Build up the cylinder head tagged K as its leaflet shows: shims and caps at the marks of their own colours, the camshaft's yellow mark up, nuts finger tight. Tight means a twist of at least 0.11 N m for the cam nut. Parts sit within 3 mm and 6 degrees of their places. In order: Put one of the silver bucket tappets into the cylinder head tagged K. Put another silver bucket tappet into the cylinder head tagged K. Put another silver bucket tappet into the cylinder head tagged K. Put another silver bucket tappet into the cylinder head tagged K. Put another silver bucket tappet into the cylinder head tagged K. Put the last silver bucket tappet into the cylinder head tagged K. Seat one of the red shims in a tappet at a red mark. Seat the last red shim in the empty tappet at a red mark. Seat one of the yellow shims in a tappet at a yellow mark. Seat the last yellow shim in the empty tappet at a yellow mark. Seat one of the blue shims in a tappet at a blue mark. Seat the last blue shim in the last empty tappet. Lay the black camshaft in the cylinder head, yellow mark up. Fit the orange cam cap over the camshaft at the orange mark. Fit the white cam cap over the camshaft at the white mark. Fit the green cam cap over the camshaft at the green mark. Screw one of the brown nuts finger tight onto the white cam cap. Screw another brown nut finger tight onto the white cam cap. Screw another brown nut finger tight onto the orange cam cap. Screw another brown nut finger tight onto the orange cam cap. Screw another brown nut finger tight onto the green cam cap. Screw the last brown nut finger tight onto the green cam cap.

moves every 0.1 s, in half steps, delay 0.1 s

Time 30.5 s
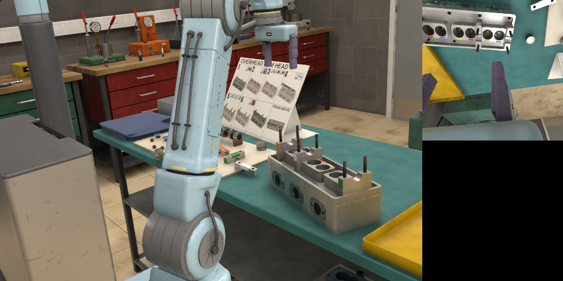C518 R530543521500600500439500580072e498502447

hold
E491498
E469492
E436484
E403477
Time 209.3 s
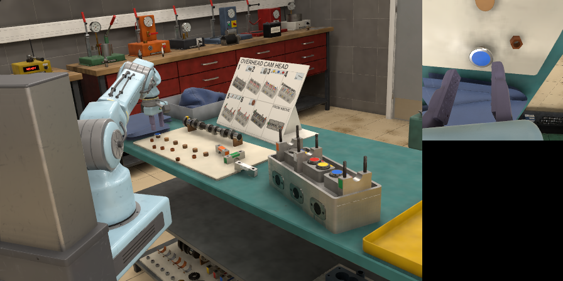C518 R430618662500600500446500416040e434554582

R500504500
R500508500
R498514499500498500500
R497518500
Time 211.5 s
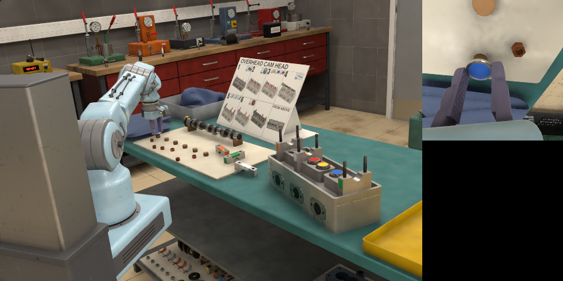C518 R430621662500600500446500416029e434554582

R507452488
R515448479500502500500
R531452463500508500500e548420470
R543458448500514500500e560410459
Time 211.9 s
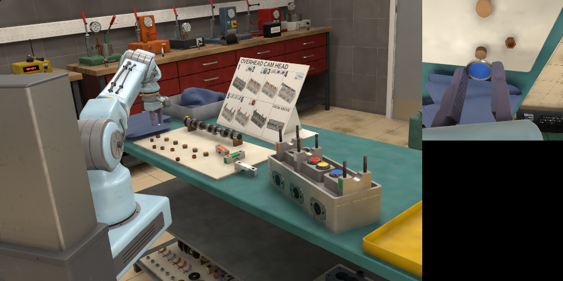C518 R434611657500600500444500417029e440541578

R552466440500516500500
R553472435500516500500
R556474435500514500500
R558474433500514500500
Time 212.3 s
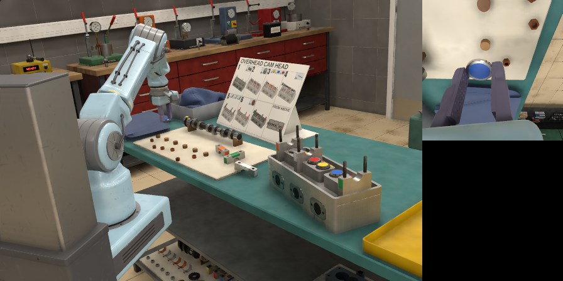C518 R446604644500600501435501424029e451523568

R555474434499516502500
R553476435499516502500
R555476437500514500500
R556476435498514499500
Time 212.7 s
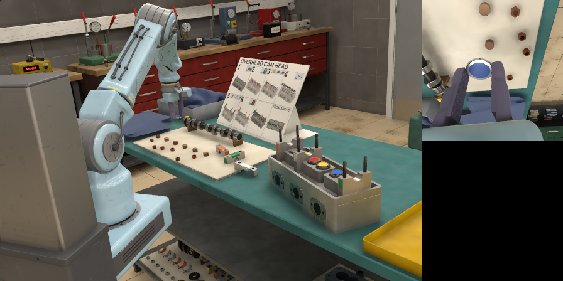C518 R458599629500600501427501432029e459511556

R553476435498516499500
R555476434500516500500
R556476432499516502500
R555476437499514502500
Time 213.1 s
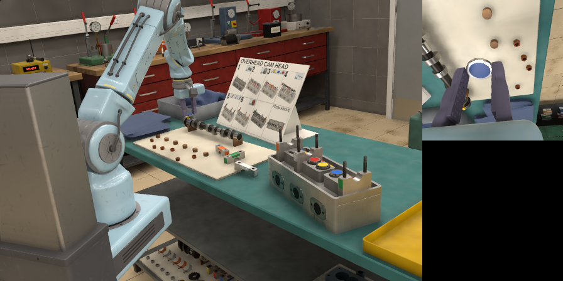C518 R470594615500600500419500441029e464501544

R555476437500514500500
R556476435500514500500
R556476432500516500500
R556478435498516499500
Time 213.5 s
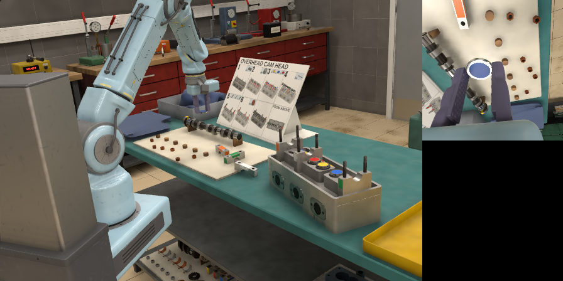C518 R482589601500600501413500451029e467494533

R556478435498516499500e515478447
R558482433500514500500e515480447
R558484433500514500500e511482452
R558484433499514502500
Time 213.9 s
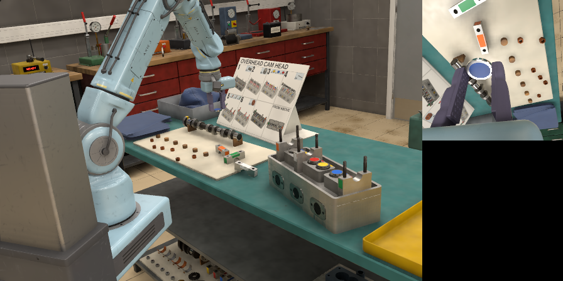C518 R494584586500600500408501461029e470489521

R558486436499510502500
R559486438
R561488436
R559492435
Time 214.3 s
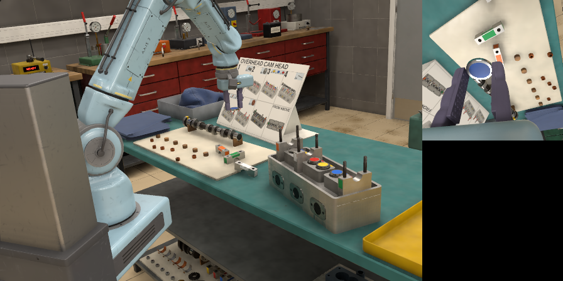C518 R507581572500600500406500465029e472487512

R559496435
R558498436
R559498435
R559498435
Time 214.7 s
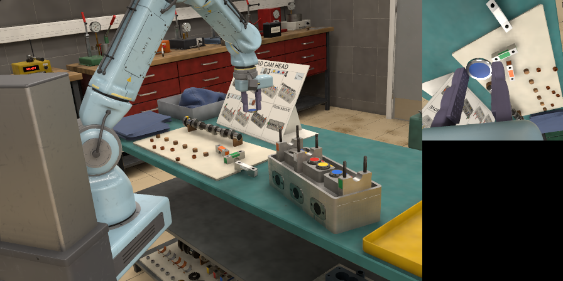C518 R520581558500600500406500465029e475487505

R559500438
R562500434
R559500435
R559504435
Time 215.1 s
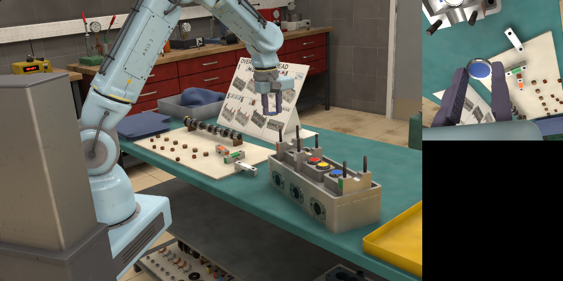C518 R533581544500600500406500465029e480488498

R553522442
R541542453
R524558474
R510560490
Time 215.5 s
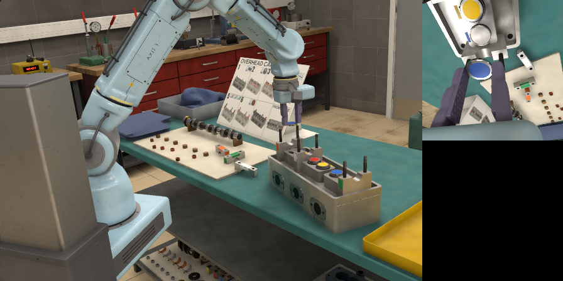C518 R542589534499600500406500465029e487492495

R501552498
R498542499
R500530500501502498500
R500522500
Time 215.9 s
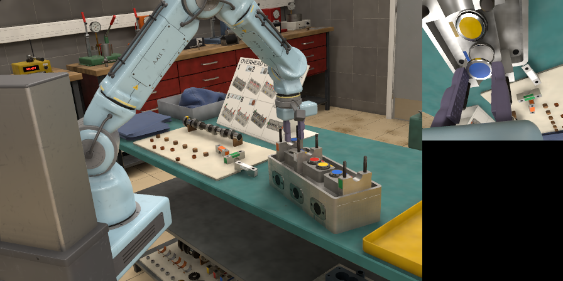C518 R542598534500600500406500465029e491496496

R501512498
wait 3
R500500500
R499502502
R499504502
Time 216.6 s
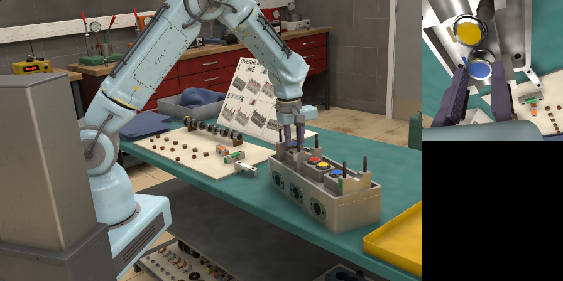C518 R542600533500600500406500466029e491497496

R499506502
R500506500
R499508502
R499508502
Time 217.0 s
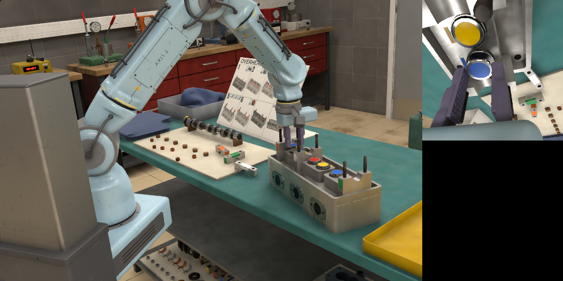C518 R542601534500600500406500466029e492497496

R499508502
R500508500
R500506500
R500504500
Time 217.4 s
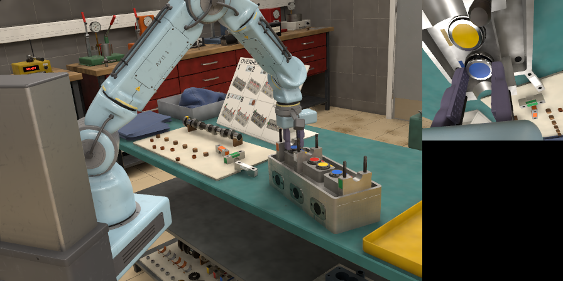C518 R542603534500600500406500466029e493498497

R500504500
hold
hold
hold
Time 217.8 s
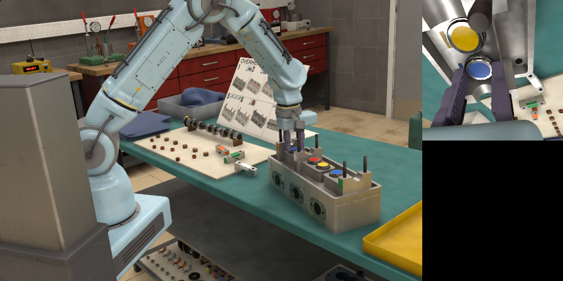C518 R542604534500600500406500466029e493498497

R500500500500500500515
R500500500500500500508
hold
hold
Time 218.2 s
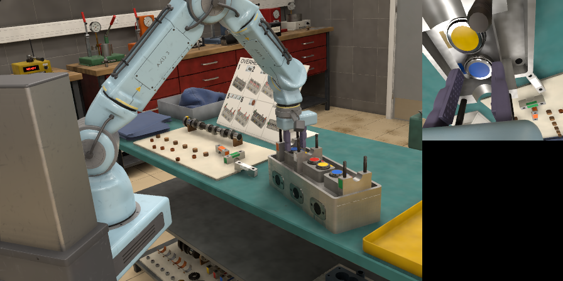C518 R542604534500600500406500466040e493498497

hold
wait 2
R497498500
R497494500
R499488502
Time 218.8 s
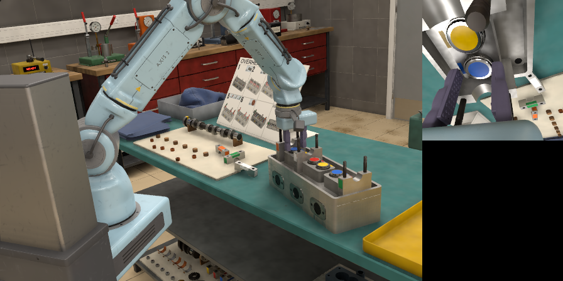C518 R542603534500600500406500466037e493498497

R500488500
hold
R500498500
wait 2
R500488500500500500511
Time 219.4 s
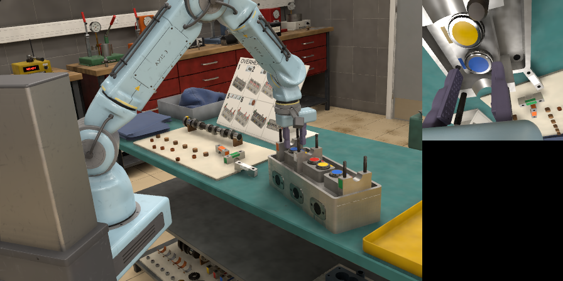C518 R541601534500600500406500466037e492497497

R500474500
R500456500
R499440502
R496426505
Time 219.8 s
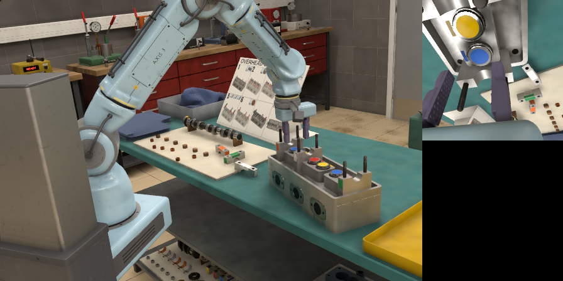C518 R542594534500600500406500466048e488493495

R490418515e466472490
R477438543500496500500
R463470570500494497500
R456492588500494497500
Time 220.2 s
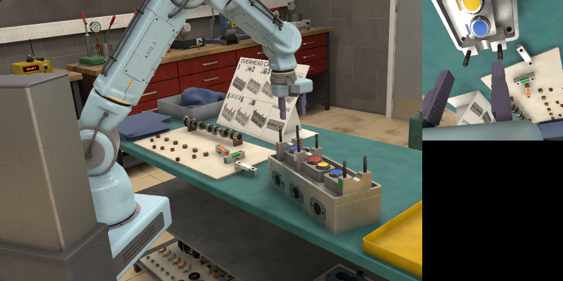C518 R538580541501600501407501464048e481489497

R456500588503494497500
R456504588503494497500
R453506588501492498500
R452506590501492498500
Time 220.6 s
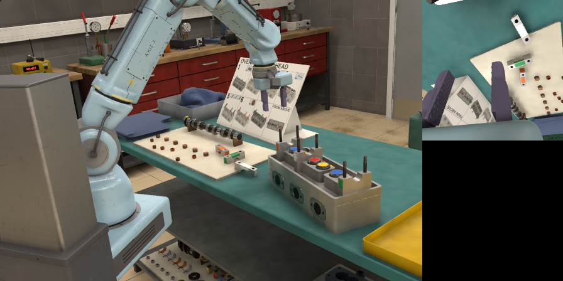C518 R528580560503600502408504460048e479489507

R450506589503494497500
R449508590501494496500
R451510587501494496500
R452512590503494497500
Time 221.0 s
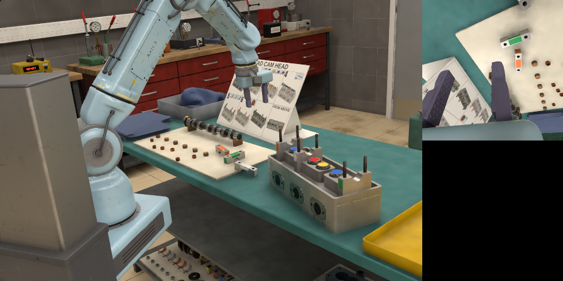C518 R517581579505600502411506455048e477492518

R452512590504494495500
R450514591504492495500
R450516589504492495500
R451516587504494495500
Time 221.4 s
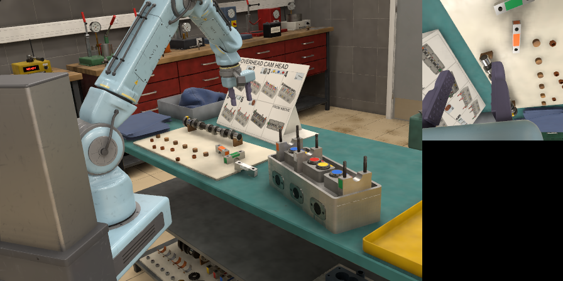C518 R507584599508600505413510451048e474497531

R453518585502494494500
R453520585504492495500
R451520584504492495500
R450520586504492495500
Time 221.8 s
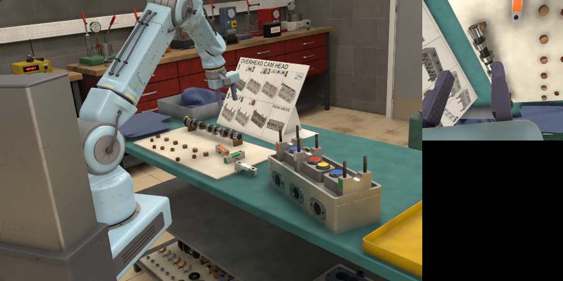C518 R496588618511599508417514447048e469505544

R451522584504492495500
R451526584504494495500
R454530581504494495500
R462544575503494497500
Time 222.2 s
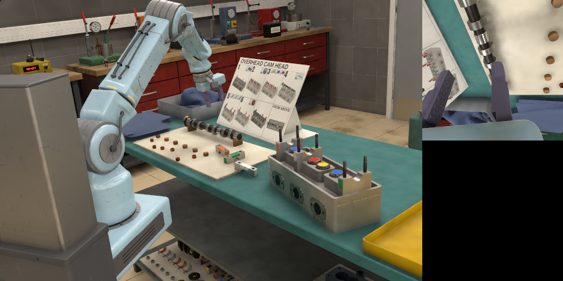C518 R485593636514598511420518443048e463515557

R472560565503496497500e487572554
R483564548
R491556529
R496544517
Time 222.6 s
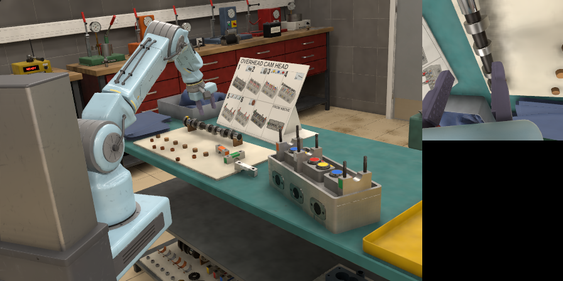C518 R480606649516598512422520441048e461529567

R498530512500498500500
R501514506
hold
hold
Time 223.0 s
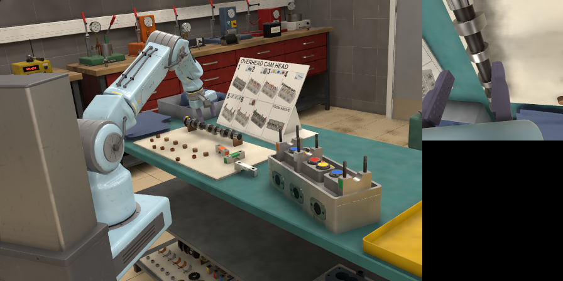C518 R479611651516598512422520440048e460533569

hold
R500504500
R502510501
R504518501
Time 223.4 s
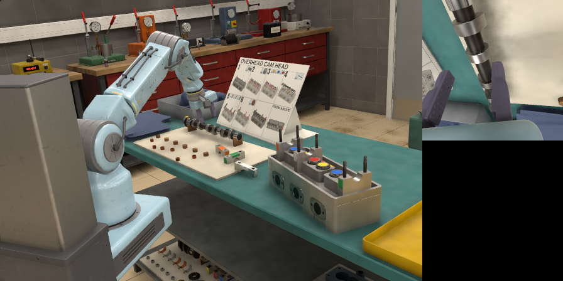C518 R480612651516598512422520440048e461533569

R506522502
R505528504
R505532504
R506530505
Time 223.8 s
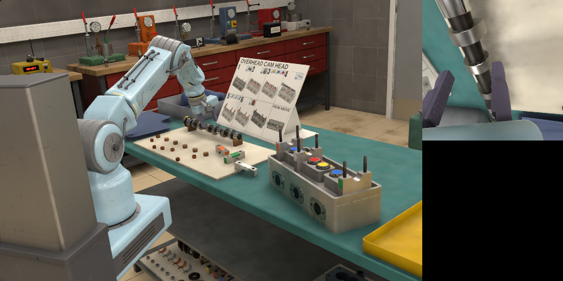C518 R481618651516598512422520440048e461537570

R507526504501502498500
R506520505
R505512504500500500500
hold
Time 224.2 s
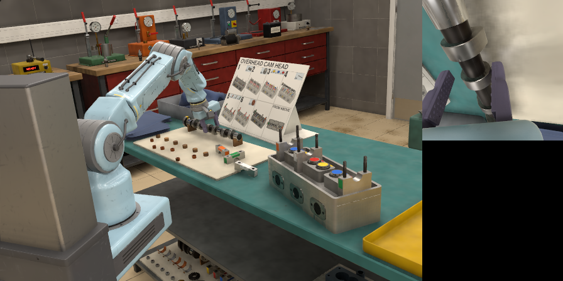C518 R482622652516598512422520441048e462541572

R502502501
hold
R502500501500500500460
R502500501500500500460
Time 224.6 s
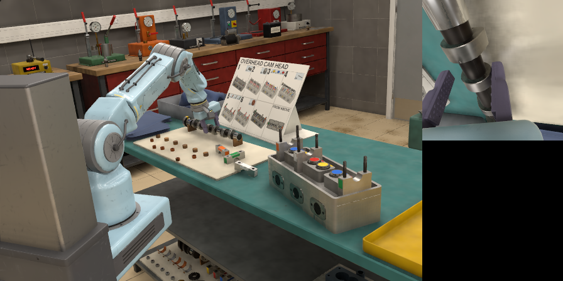C518 R482622652516598512422520441045e462542572

R502500501500500500460
R502500501500500500466
hold
hold
